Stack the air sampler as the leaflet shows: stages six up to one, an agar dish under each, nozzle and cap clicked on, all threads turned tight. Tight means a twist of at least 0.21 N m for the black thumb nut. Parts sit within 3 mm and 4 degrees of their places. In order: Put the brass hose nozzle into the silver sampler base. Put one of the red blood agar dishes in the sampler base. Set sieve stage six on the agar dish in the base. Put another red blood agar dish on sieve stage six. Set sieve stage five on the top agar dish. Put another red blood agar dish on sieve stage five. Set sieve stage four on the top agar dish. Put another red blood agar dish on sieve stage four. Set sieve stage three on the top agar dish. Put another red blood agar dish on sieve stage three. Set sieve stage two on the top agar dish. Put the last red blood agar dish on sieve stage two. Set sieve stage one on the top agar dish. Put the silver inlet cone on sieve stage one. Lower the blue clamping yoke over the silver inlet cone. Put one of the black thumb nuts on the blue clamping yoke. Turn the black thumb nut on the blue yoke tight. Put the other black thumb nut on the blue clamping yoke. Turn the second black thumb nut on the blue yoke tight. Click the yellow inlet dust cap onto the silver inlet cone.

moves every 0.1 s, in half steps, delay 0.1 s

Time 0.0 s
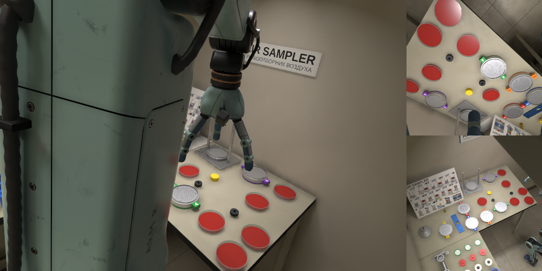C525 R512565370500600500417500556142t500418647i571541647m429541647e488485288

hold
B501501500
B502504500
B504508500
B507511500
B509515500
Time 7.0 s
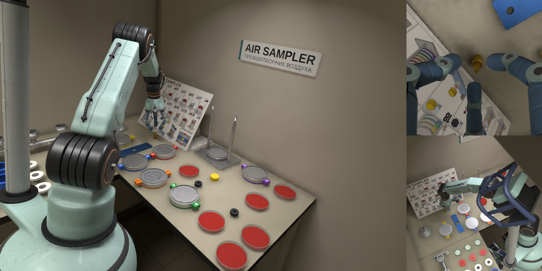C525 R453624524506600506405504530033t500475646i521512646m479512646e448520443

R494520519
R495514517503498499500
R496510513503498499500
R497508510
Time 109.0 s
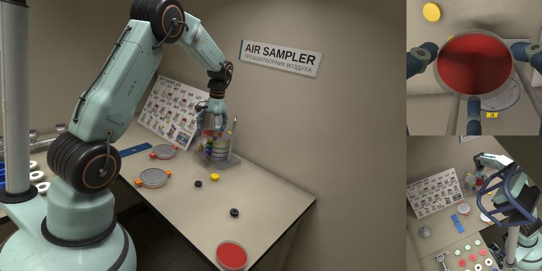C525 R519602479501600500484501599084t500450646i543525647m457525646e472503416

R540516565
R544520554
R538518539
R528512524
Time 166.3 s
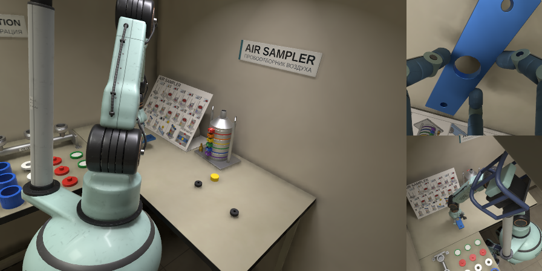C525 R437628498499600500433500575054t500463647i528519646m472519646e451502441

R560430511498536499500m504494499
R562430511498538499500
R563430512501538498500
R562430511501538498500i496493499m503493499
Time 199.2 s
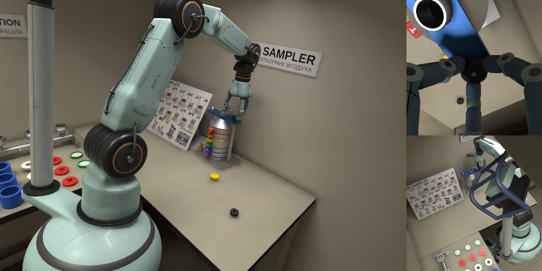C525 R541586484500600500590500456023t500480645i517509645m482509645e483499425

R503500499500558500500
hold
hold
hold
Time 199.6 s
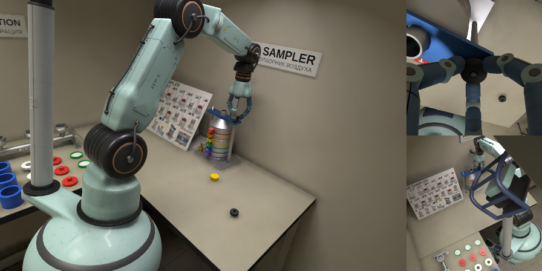C525 R542586484500600500562500421023t500480645i516509645m482509645e483499425

R501500498500500500500t500509496i488494494m513494494
Rt500499500i499500500m501500500
Rt500498500i502501500m498501500
Rt500496500i503502500m497502500
Ri503502500m497502500
hold
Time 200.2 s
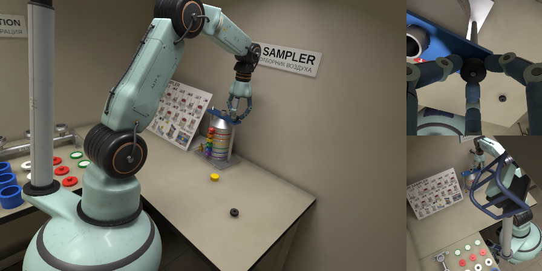C525 R542586484500600500561500421030t500476645i519511645m479510646e483499425

Rt500499500i503502500m498502500
Rt500498501i503502501m498502501
R499500502501476498500t500497501i503502501m498503501
R499500502501436498500
R500500500500408500500i502501500
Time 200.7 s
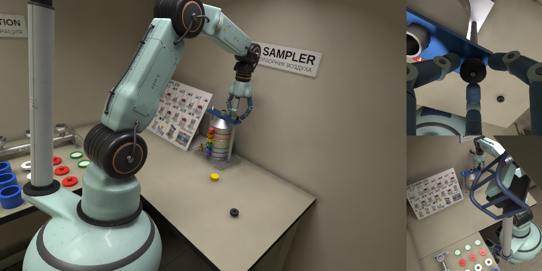C525 R542586484500600500563500422036t500474646i522513646m477512646e483499425

R500500500500398500500
R502500501500400500500t500499500
R500498500500396500500
R500500500500396500500
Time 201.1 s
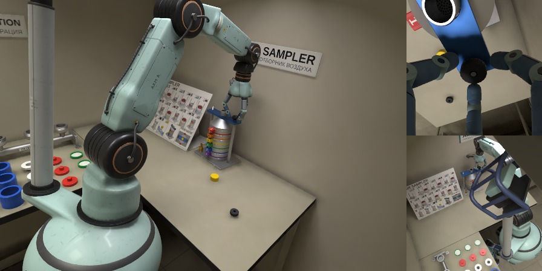C525 R542586484500600500599500488040t500472646i524514646m476514647e483499425

R500500500500398500500
R500500500500400500500
R500500500500398500500
R500500500500398500500
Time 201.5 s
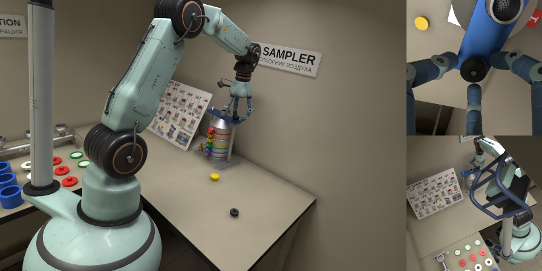C525 R542586484500600500579500561040t500472646i524514646m476514647e483499425

R500500500501398498500
R500500500501398498500
R500500500500396500500
R500500500498398499500
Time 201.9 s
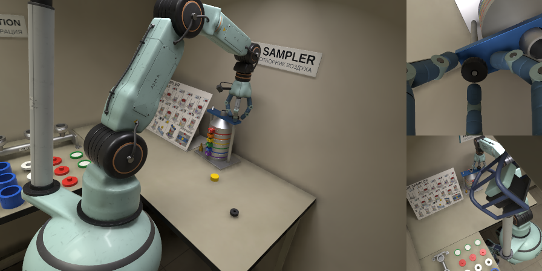C525 R542586484500600500514500599040t500472646i525514646m476514647e483499424

R500500500500398500500
R500500500500398500500
R500500500501396498500
R500500500501398498500
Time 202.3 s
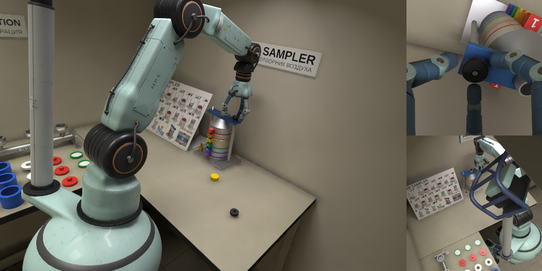C525 R542586484500600500442500581040t500472646i525514646m476514647e483499425

R500498500500396500500
R500498500500398500500
R500500500500398500500
R500500500500396500500
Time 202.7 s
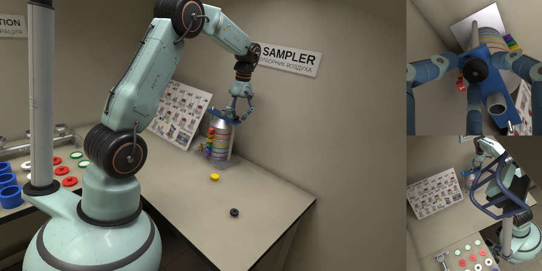C525 R542586484500600500402500518040t500472646i525514646m476514647e483499425

R500500500501398498500
R500500500501422498500
R498500499500462500500
R500500500500490500500
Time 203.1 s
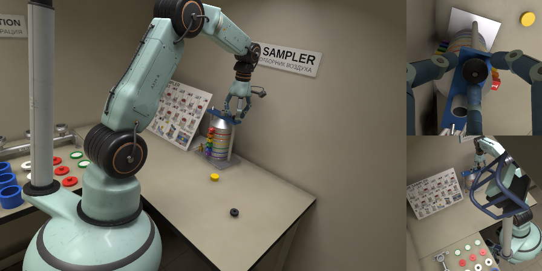C525 R542586484500600500414500450040t500472646i525514646m476514647e483499425

hold
Rt500511500i491495500m510494500
hold
Rt500510500i490494500m507496499
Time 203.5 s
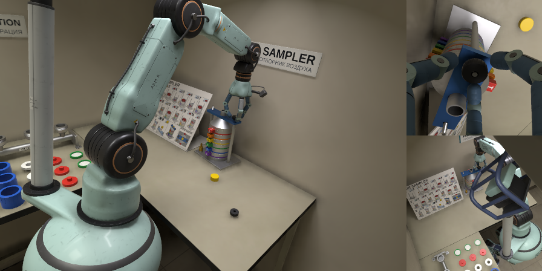C525 R542586484500600500416500446037t500474646i523513646m477513647e483499425

Rt500502498i495497497m507496496
Rt500508495i488493493m515492491
Rt500512493i483491489m520489488
R500500500500524500500i484491491m519489490
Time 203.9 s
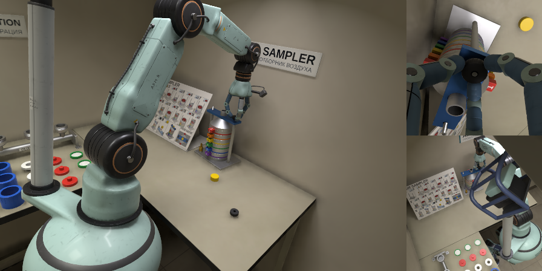C525 R542586484500600500416500446026t500480646i518510646m481511647e483499425

R500498500500564500500i484492491m518489490
R500498500500592500500
R500498500500600500500t500513494i483492491m519488489
R500498500500604500500t500515493i480491489m521487488
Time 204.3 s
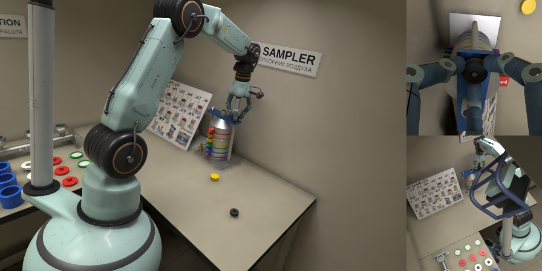C525 R542586484500600500401500484024t500480645i518509645m482510646e483499425

R502500501500604500500t500517491i478489486m523486485
R502500501499604502500i476488485m524485484
R500498500499604502500t500517491
R500498500500604500500
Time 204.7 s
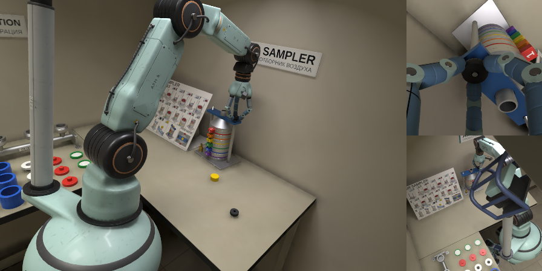C525 R542586484500600500418500557024t500481645i518510645m482510646e483499425

R500498500500604500500
R502498501500604500500
R502500501500604500500
R502500501500602500500
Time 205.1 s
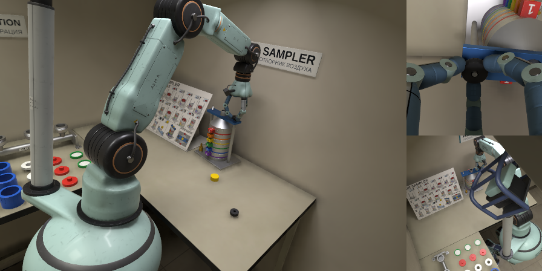C525 R542586484500600500481500598023t500481645i518509645m482509646e483499425

R502498501500602500500
R502500501500604500500i476489485m524487485
R502500501500602500500
R502500501500602500500
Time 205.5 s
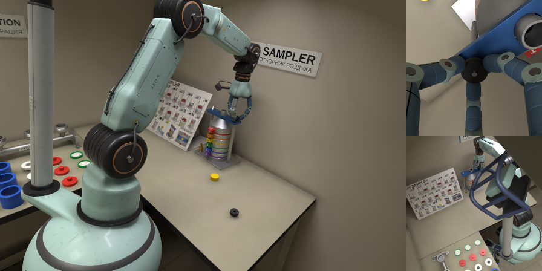C525 R541586484500600500555500583023t500480645i518509645m483509646e483499425

R502500501500602500500
R503500499502602501500
R503500499502602501500
R502500501500602500500
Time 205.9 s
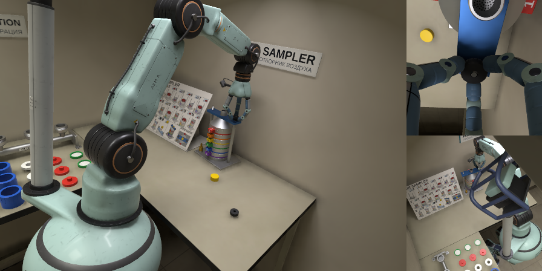C525 R541586484500600500598500522023t500480645i517509645m483509646e483499425

R502500501500602500500
R503500499500604500500
R503500499500602500500
R503500499500582500500
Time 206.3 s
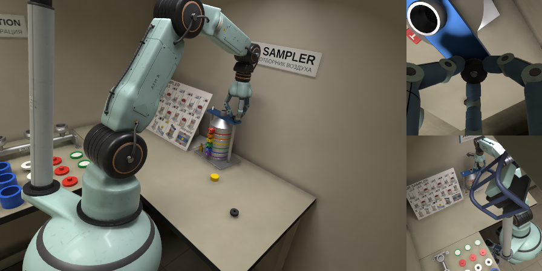C525 R541586484500600500585500448023t500480645i517509645m482509646e483499425

R503500499500538500500i478488486
hold
hold
Rt500514494i483491491m519490490
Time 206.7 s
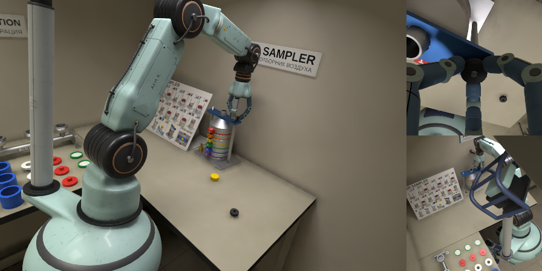C525 R542586484500600500561500421024t500480646i517510645m482509646e483499425

Rt500505498i494497497m507496497
Rt500499500i501501500m499500500
Rt500497500i503502500m498502500
R500500500t500496500i504502500m497503500
Ri503502500
hold
Rt500498500i503502501m497502500
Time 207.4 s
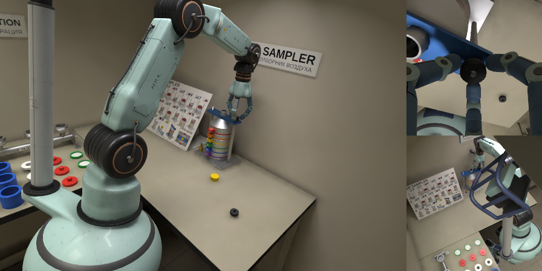C525 R542586484500600500561500421033t500475646i521512645m478512646e483499425

R500500500500494500500t500498500
R500500500500458500500t500497501i503502501m498502500
R500500500500420500500
R500500500500400500500
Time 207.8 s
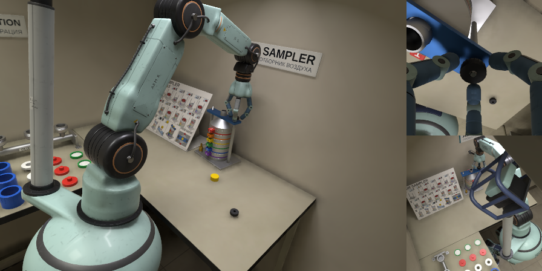C525 R542586484500600500577500436039t500473646i523513646m476513646e483499425

R500500500500398500500
R500500500500396500500
R500500500500396500500
R500500500500396500500
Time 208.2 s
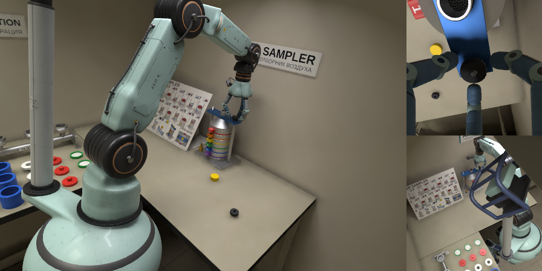C525 R542586484500600500600500506040t500472647i524514646m476514646e483499425

R500500500500396500500
R500500500501398498500
R500500500501396498500
R500500500500398500500
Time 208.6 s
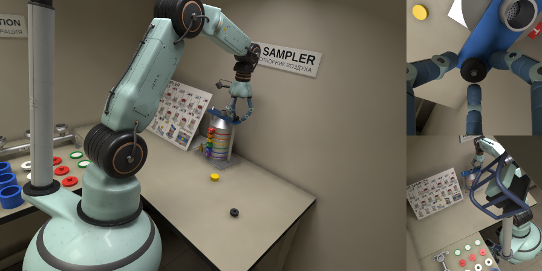C525 R542586484500600500566500575040t500472647i524514646m476514646e483499425

R500500500500398500500
R500500500500398500500
R500498500500398500500
R500500500500398500500
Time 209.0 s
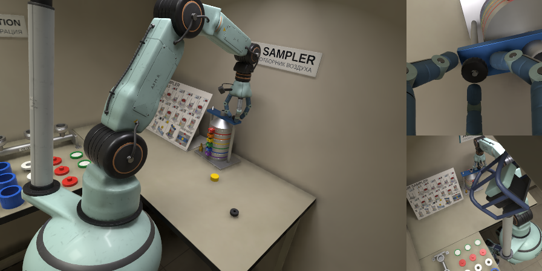C525 R542586484500600500496500600040t500472647i524514646m476514646e483499425

R500500500500398500500
R500500500501396498500
R500500500501396498500
R500500500498398499500
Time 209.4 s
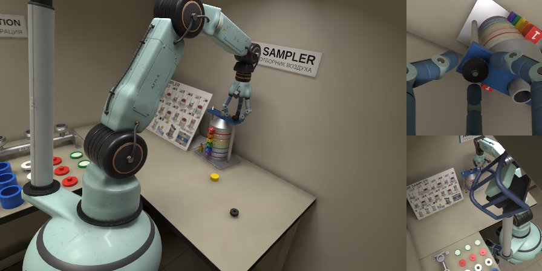C525 R542586484500600500427500568040t500472647i524514646m476514646e483499425

R500500500498398499500
R500500500500398500500
R500500500500400500500
R500500500500398500500
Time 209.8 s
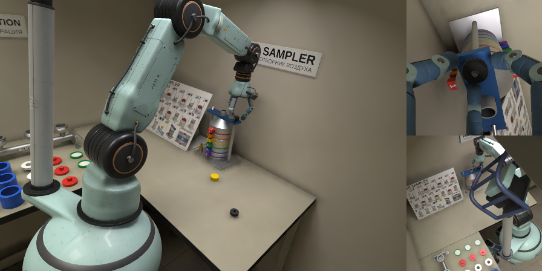C525 R542586484500600500400500499040t500472647i524514646m476514646e483499425

R500500500500404500500
R500500500500440500500
R500500500500478500500
hold
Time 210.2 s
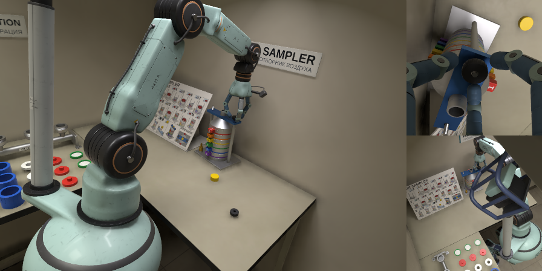C525 R542586484500600500416500446040t500472647i524514646m476514646e483499425

Rt500506500i496497500m505497500
Rt500512500i490494500m510494500
hold
Rt500505498i493496498m506496498
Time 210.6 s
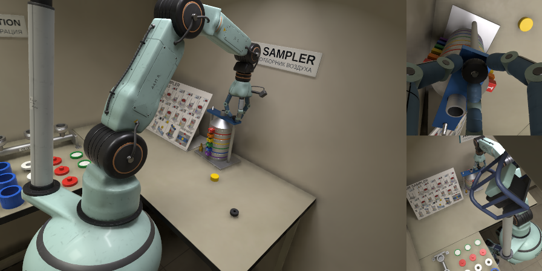C525 R542586484500600500416500446031t500477647i521512646m479512647e483499425

Rt500510494i487493492m514492492
Rt500514492i482490489m519489488
R500500500500508500500t500513493i483491490m518490489
R501498498500544500500
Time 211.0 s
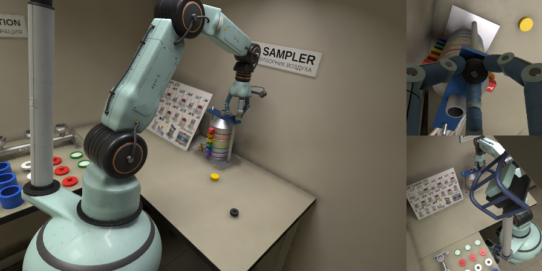C525 R542586484500600500415500447024t500481646i518509646m482510646e483499425

R501498498500580500500t500512494i483492491m517491490
R500498500500598500500i483493491
R500498500500602500500t500514493i480492489m519488488
R500498500500604500500t500516492i478491487m521487487
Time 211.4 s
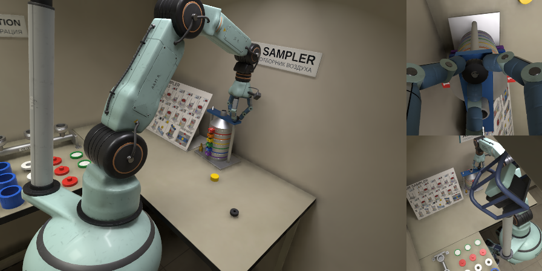C525 R542586484500600500400500503024t500481645i518509646m482511646e483499425

R500498500500602500500t500518491i475490485m523485485
R500498500500604500500
R500498500500602500500
R499498502500604500500
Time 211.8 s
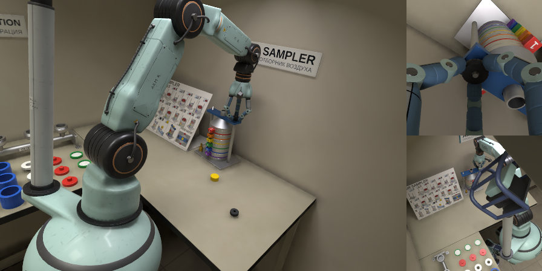C525 R542586484500600500430500571023t500481645i518508645m482510646e483499425

R501498503500604500500
R501498503500604500500
R501498503500604500500
R502498501500604500500
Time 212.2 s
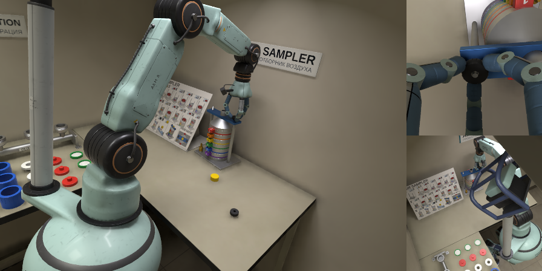C525 R541586484500600500500500600023t500481645i518508645m482510645e483499425

R502498501500602500500i474491485
R502498501500604500500
R504498501500602500500
R504500501500602500500
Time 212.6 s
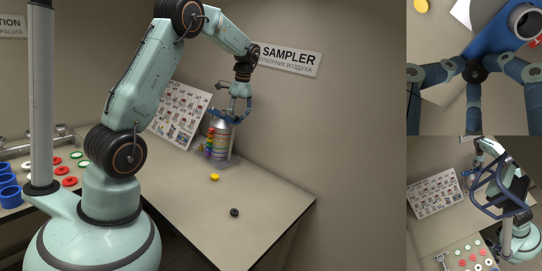C525 R541586484500600500570501572023t500481645i518509645m482509645e483499425

R504500501501604498500
R504498501501604498500
R504498499500604500500
R504500499500604500500
